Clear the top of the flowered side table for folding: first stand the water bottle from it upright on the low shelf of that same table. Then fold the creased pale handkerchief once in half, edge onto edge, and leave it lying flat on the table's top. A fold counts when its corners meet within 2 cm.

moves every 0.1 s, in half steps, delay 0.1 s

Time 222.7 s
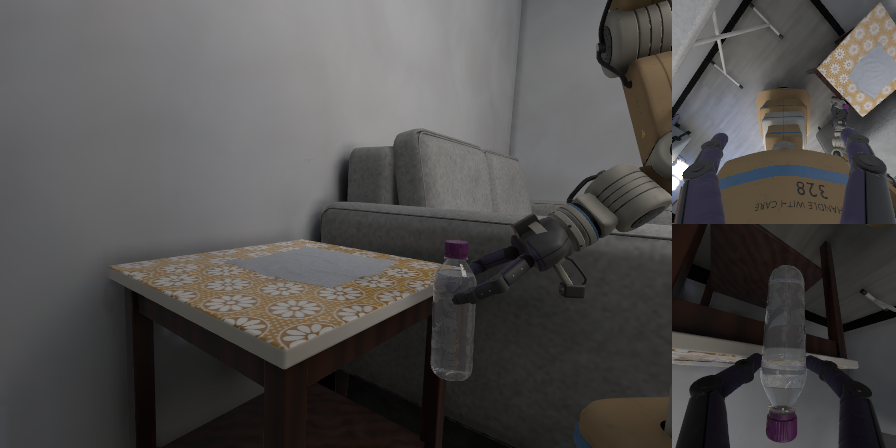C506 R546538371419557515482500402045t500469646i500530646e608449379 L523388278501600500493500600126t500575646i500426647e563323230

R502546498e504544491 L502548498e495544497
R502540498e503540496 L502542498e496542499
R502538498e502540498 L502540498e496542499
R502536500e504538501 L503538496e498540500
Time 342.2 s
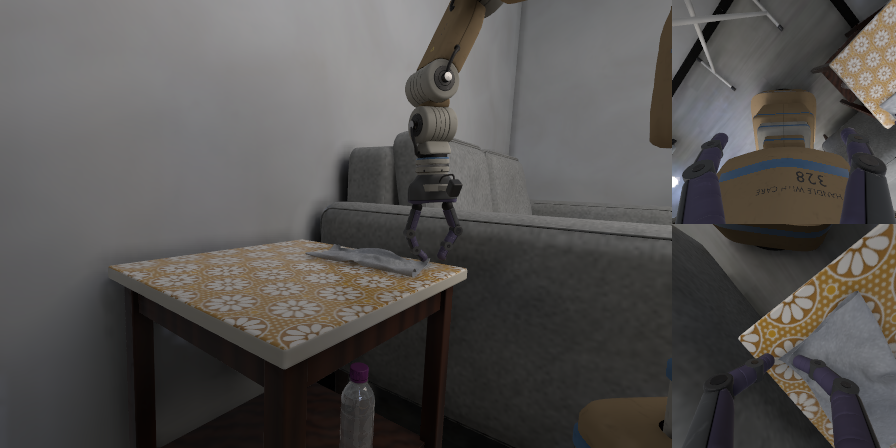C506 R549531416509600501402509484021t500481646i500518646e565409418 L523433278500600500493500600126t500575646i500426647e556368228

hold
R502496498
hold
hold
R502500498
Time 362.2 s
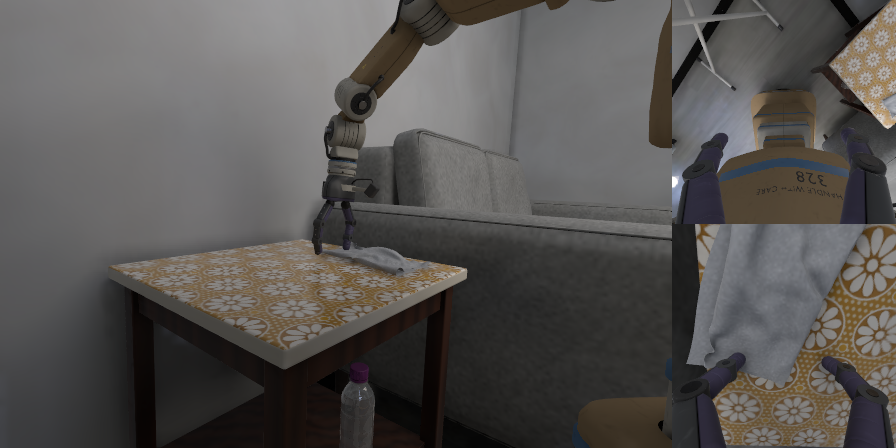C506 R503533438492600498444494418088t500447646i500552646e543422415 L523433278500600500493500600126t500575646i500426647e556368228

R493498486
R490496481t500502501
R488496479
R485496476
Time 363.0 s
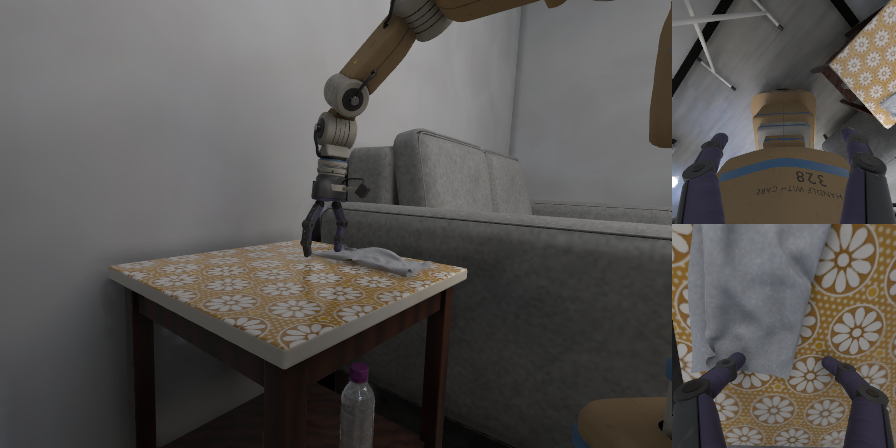C506 R497533431492600498444494418088t500447646i500552646e538421412 L523433278500600500493500600126t500575646i500426647e556368228

R485496476
R485496476
R486496479
R490496481
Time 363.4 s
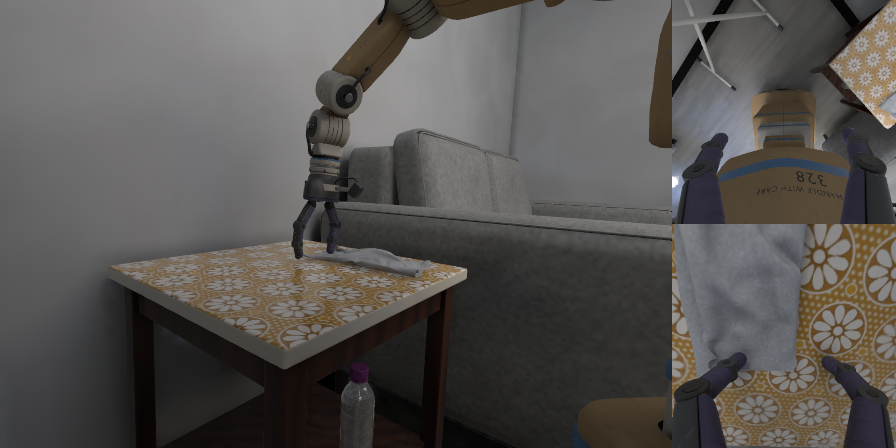C506 R494533426492600498444494418087t500448646i500552646e536421411 L523433278500600500493500600126t500575646i500426647e556368228

R493496486
R496496491
R497496493t500500499
hold
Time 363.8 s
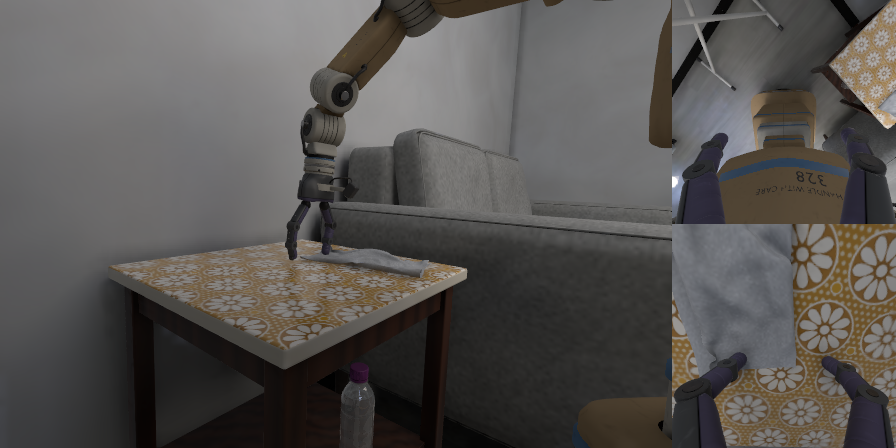C506 R491533424492600498444494418087t500448646i500552646e534421409 L523433278500600500493500600126t500575646i500426647e556368228

Rt500499500
hold
R502494498t500506500i500493500
R502486498t500512500i500487500
R502478500t500511500i500487500
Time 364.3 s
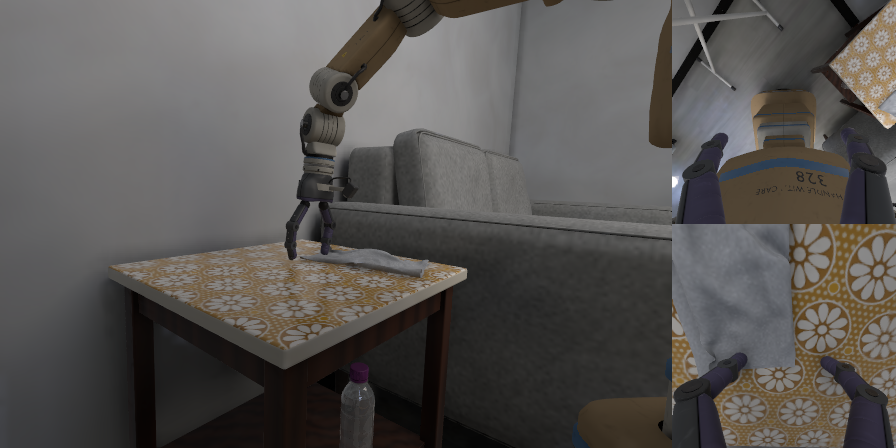C506 R491532423492600498444494418076t500454646i500546646e535420409 L523433278500600500493500600126t500575646i500426647e556368228

R504474503500498500500t500507500i500488500
R505476505502496498500i500488500
R506484511502492498500t500506500i500488500
R507492516502490498500t500511500i500490500
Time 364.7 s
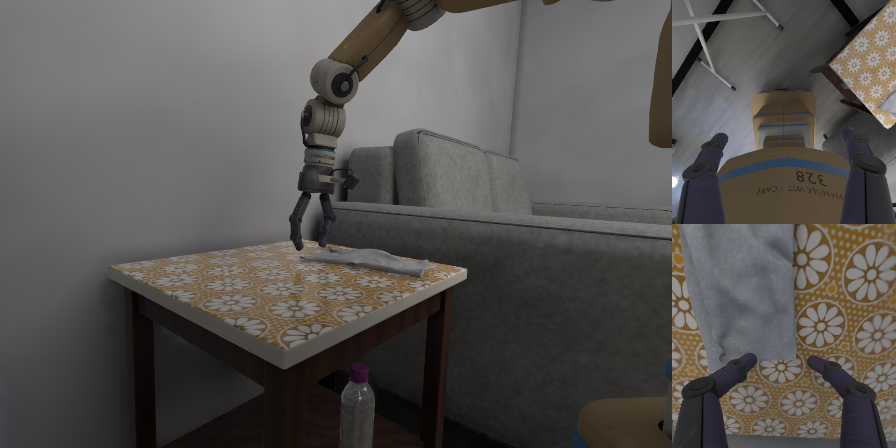C506 R492528425493600498446495416053t500462646i500531646e536418410 L523433278500600500493500600126t500575646i500426647e556368228

R510496520502486498500t500512500i500495500
R511496525502484498500t500502500i500497500
R515496528502482498500t500508498i500484496
R514498530502482498500t500503499i500496499
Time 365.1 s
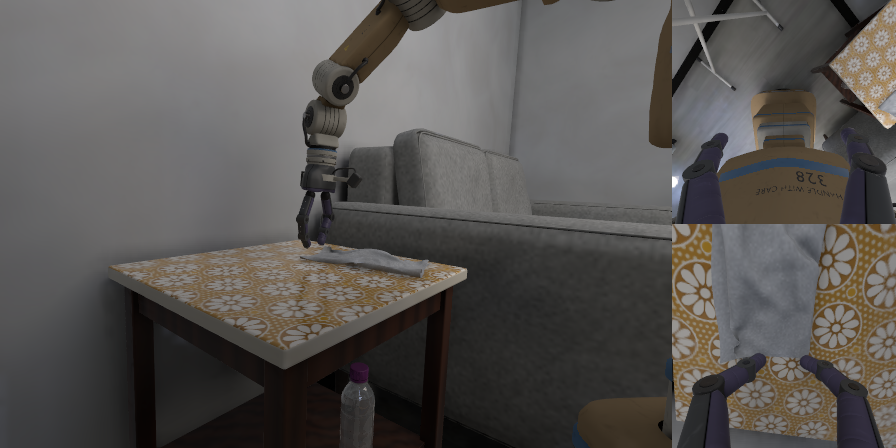C506 R494528430494600499456497410035t500472646i500523646e536418410 L523433278500600500493500600126t500575646i500426647e556368228

R512498529502482498500t500511497i500488496
R514498530502482498500t500499501i500507502
R514496530502482498500t500498502
R513496527504484499500
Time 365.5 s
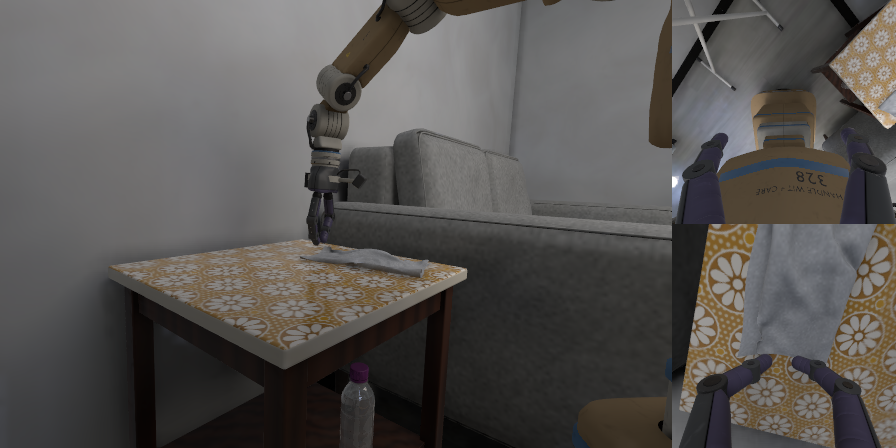C506 R496529437496600500468498405029t500476645i500521646e536420410 L523433278500600500493500600126t500575646i500426647e556368228

R510496522502486498500i500504501
R510496519502488498500
R509496514502490498500
R505496507
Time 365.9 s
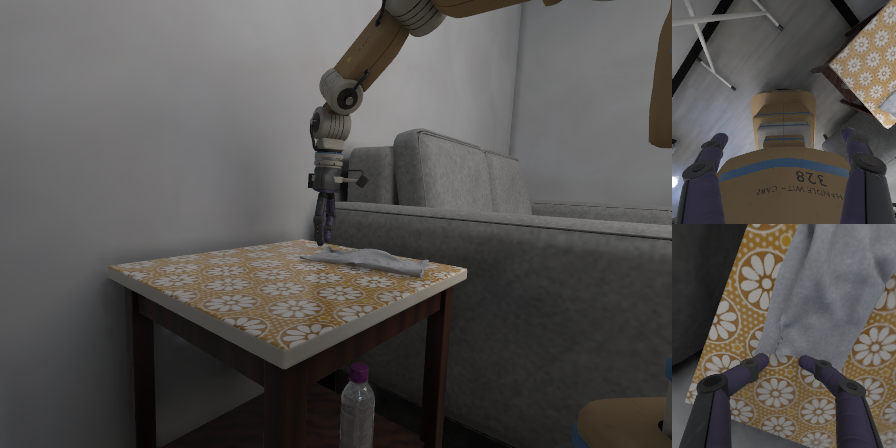C506 R498529441497600501476500403034t500474646i500525646e535421410 L523433278500600500493500600126t500575646i500426647e556368228

R504496503
hold
R502496498
hold
R500498498
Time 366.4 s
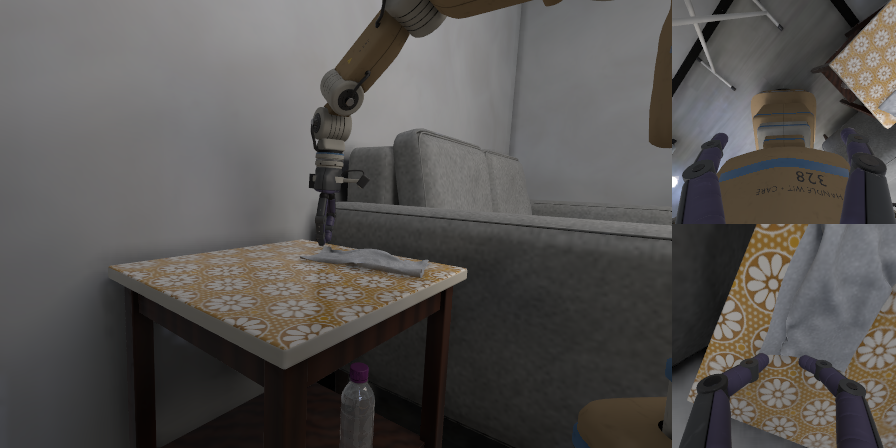C506 R498529442497600501477500403034t500474646i500525646e535421410 L523433278500600500493500600126t500575646i500426647e556368228

R502512498498498502500
R505524497493498503500
R506518499
hold
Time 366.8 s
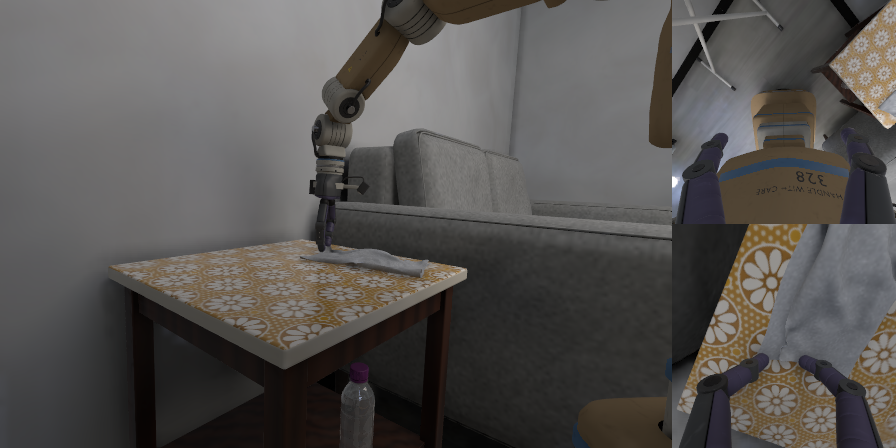C506 R499533442496600498478497402034t500475646i500525646e535425411 L523433278500600500493500600126t500575646i500426647e556368228

hold
hold
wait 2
R500498498
hold
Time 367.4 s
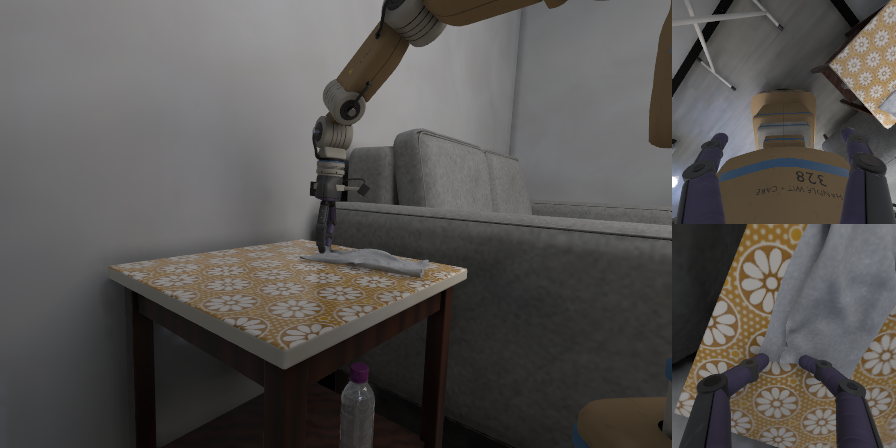C506 R498533442496600498478497402034t500475646i500525646e535425411 L523433278500600500493500600126t500575646i500426647e556368228

R503498496
R503498496
hold
hold
Ri500486500
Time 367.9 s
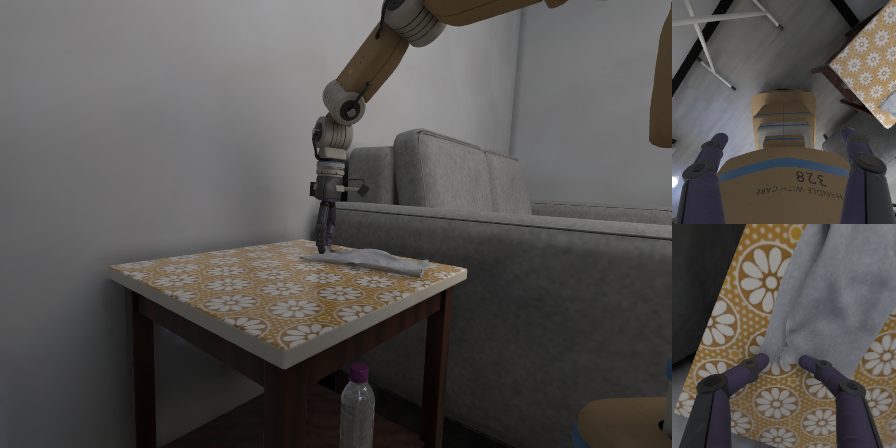C506 R498533441496600498478497402034t500475646i500525646e535425411 L523433278500600500493500600126t500575646i500426647e556368228

hold
Ri500489500
hold
hold
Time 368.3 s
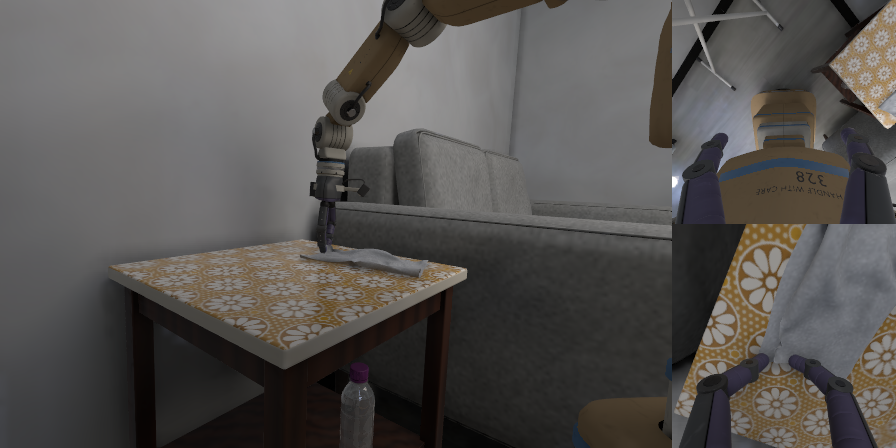C506 R498533441496600498478497402021t500475646i500512647e535425411 L523433278500600500493500600126t500575646i500426647e556368228

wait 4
Ri500486492
hold
hold
hold
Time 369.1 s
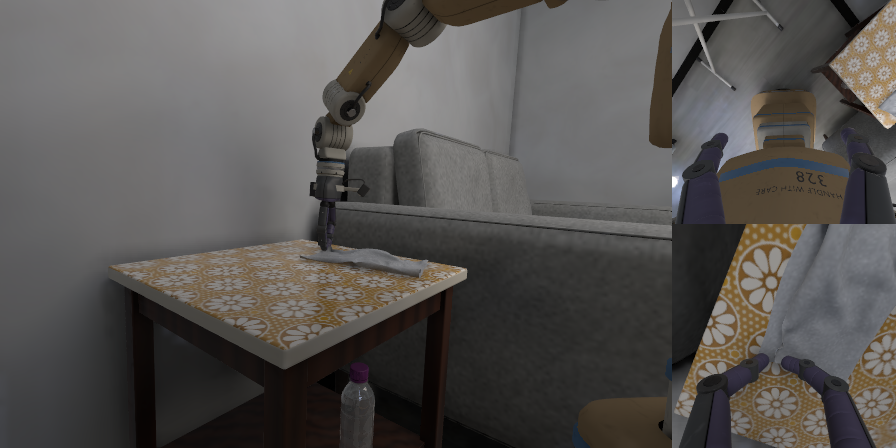C506 R498533441496600498478497402009t500475646i500500640e535425411 L523433278500600500493500600126t500575646i500426647e556368228

hold
hold
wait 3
R502484498
R502474498
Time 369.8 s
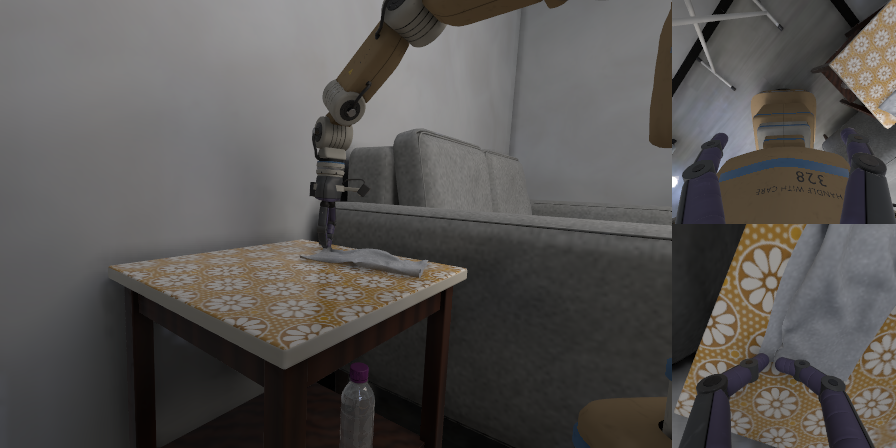C506 R498533441496600498478497402007t500475646i500498639e535425411 L523433278500600500493500600126t500575646i500426647e556368228

R502478498
hold
hold
hold
hold
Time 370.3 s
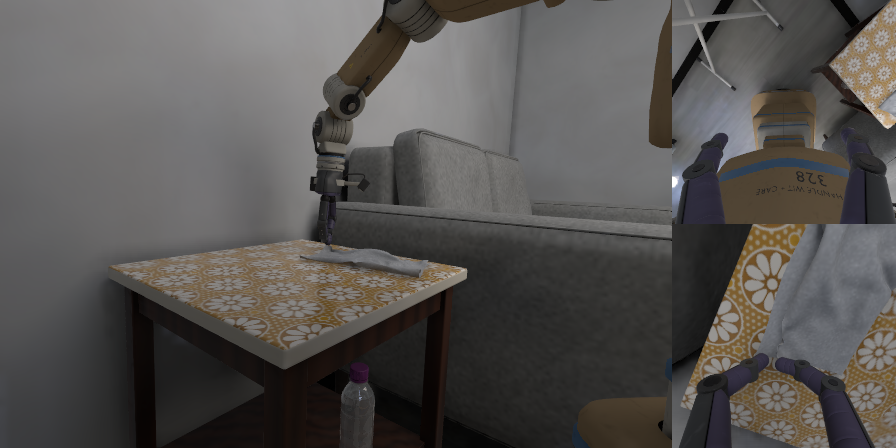C506 R498530442496600498478497402007t500474646i500498639e536423411 L523433278500600500493500600126t500575646i500426647e556368228

R503490496502498500500t500499500i500528508
R503486496502494500500t500493500i500534508
R503486496502492500500
R505492497502494498500i500515501
R503492495502494498500
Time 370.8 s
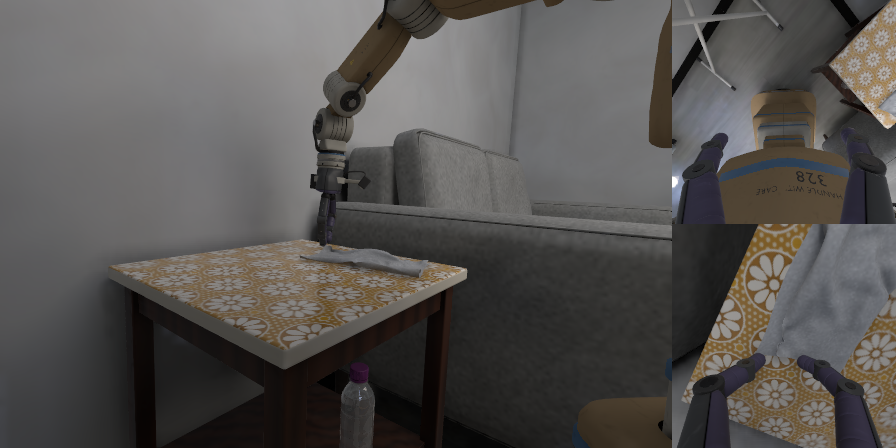C506 R499529441496600499481498402041t500469646i500527647e536421411 L523433278500600500493500600126t500575646i500426647e556368228

R503492495502494498500
R503496496502494500500
R504500499
hold
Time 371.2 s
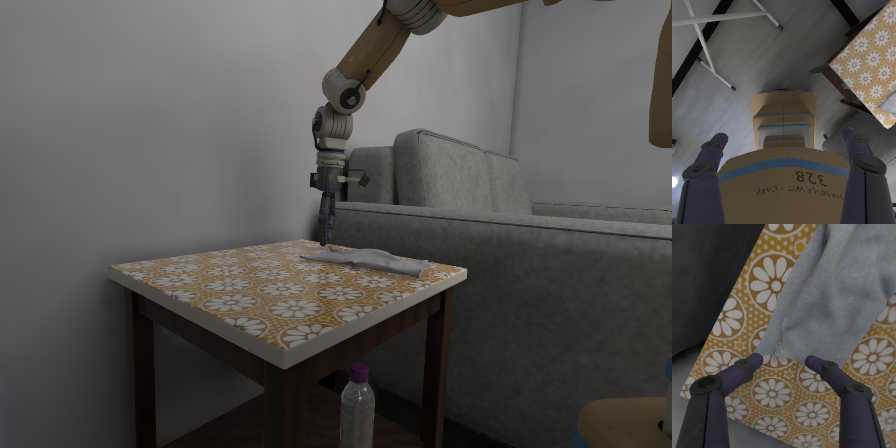C506 R499529441496600500486500401048t500468646i500532647e536420410 L523433278500600500493500600126t500575646i500426647e556368228

hold
hold
R501512496
R501524496
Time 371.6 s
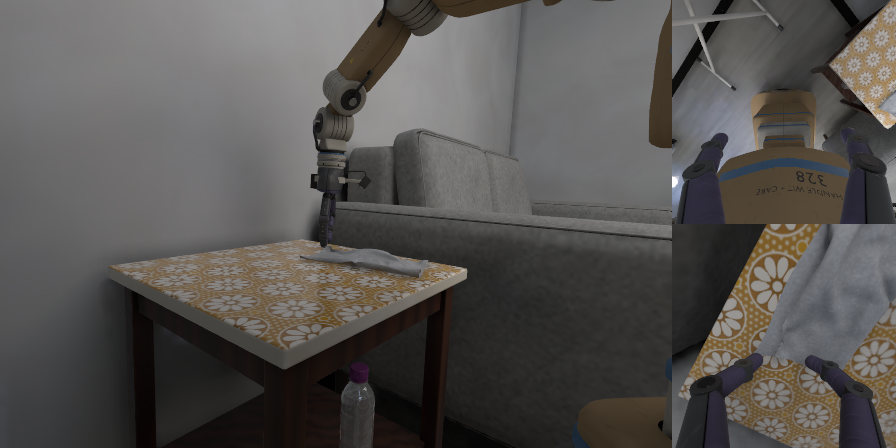C506 R499530441496600500486500401048t500468646i500532647e535421410 L523433278500600500493500600126t500575646i500426647e556368228

R502520498
R502504498500500500500
hold
hold
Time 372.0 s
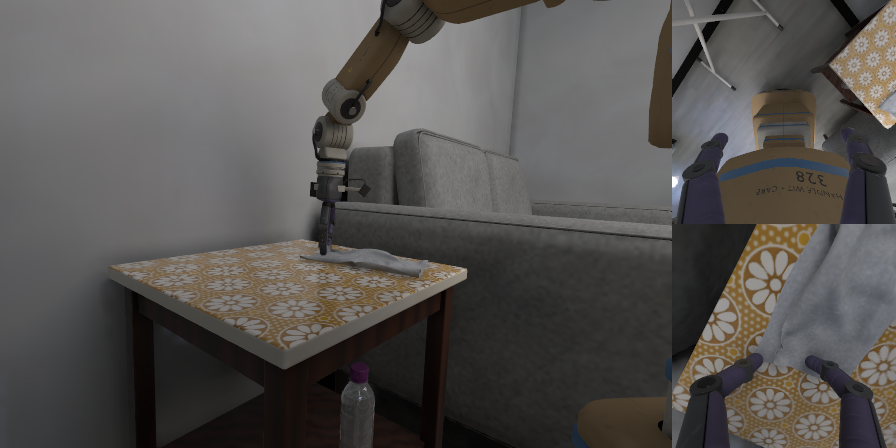C506 R499533441497600500486500401048t500468646i500532647e535424410 L523433278500600500493500600126t500575646i500426647e556368228

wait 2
R502496498
R502498498
hold
R502498498
hold
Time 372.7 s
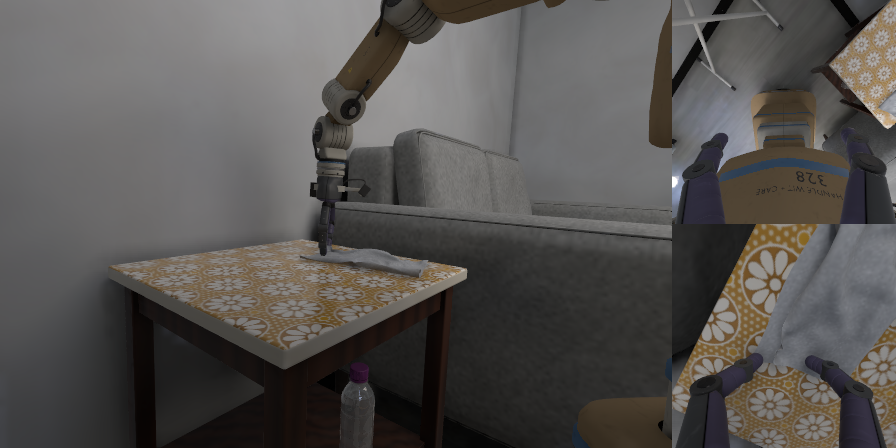C506 R499533441497600500486500401048t500468646i500532647e535424410 L523433278500600500493500600126t500575646i500426647e556368228

R502498498
Rt500499500
hold
hold
Ri500489500
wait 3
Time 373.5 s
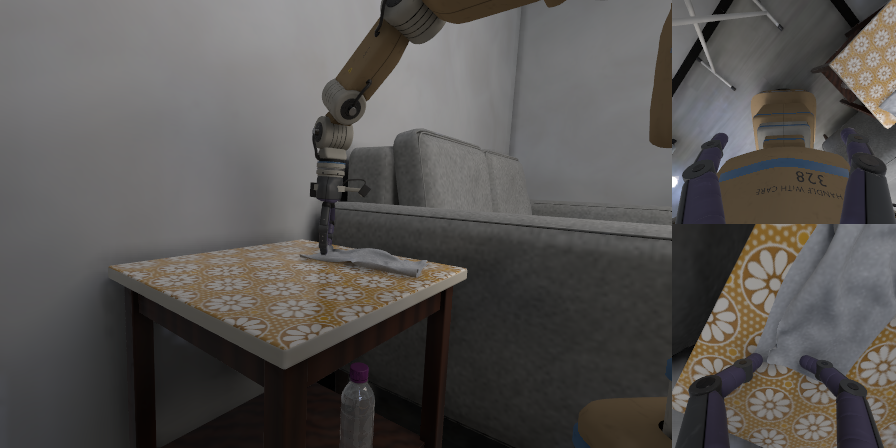C506 R499534441497600500486499401041t500467646i500524646e535424410 L523433278500600500493500600126t500575646i500426647e556368228

hold
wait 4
Ri500511500
hold
hold
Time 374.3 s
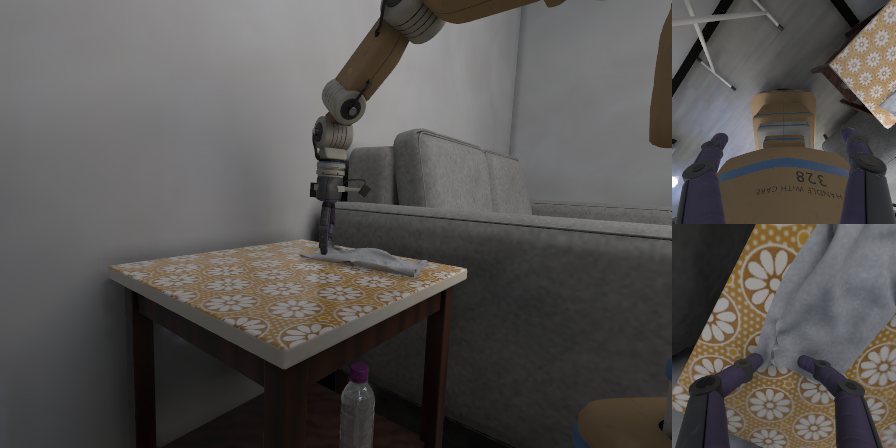C506 R499534441497600500486500401044t500467646i500528646e534424410 L523433278500600500493500600126t500575646i500426647e556368228

hold
hold
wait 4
R502486498
R502476498
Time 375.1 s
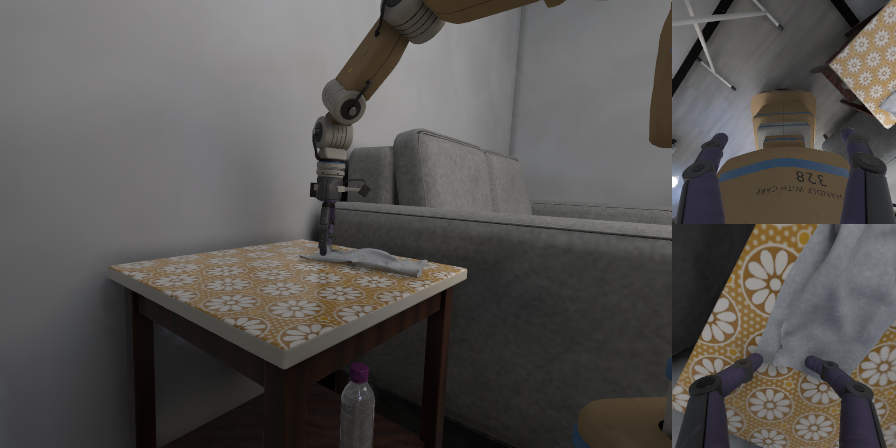C506 R499533441497600500486500401048t500467646i500532646e534424410 L523433278500600500493500600126t500575646i500426647e556368228

R502480498
hold
R500494498
hold
hold
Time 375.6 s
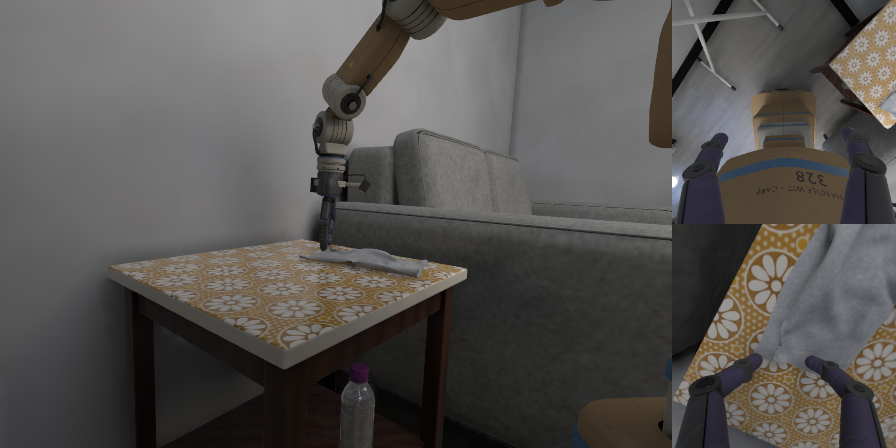C506 R499531441497600500486500401049t500467646i500532646e535422410 L523433278500600500493500600126t500575646i500426647e556368228

R504494499502502500500t500503500i500498500
R508492502504504499500t500505500i500490500
R510492502506504499500t500505500
R508492502506502499500t500505500i500495500
